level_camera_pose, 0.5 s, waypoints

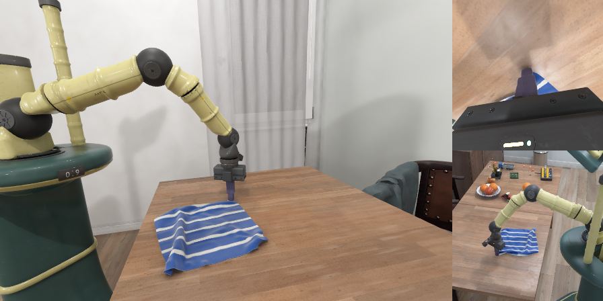R 1 325 701, -1 100 0, 97 1 -26, 0. Camera 339, -1 21 98, 100 5 0
R500581425499600500597501474000

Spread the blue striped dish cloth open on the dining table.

R504582428499600500597501474000
